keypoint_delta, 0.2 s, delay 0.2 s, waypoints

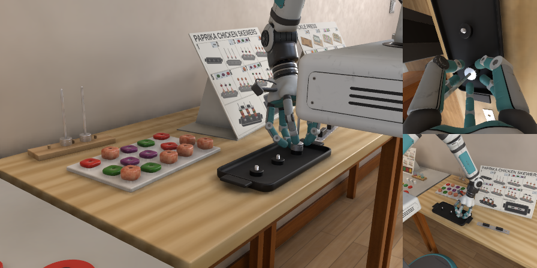R 222 296 946, 14 88 -45, 36 38 85, 44, tips 0 -30 147, 29 -10 147, 18 24 147, -18 25 146, -29 -9 146. Base. Camera 334, 0 29 96, 100 0 0

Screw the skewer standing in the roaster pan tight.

R501506497502509513494499497t500505500i495502500m497495500r503496500l504501500 B500500500
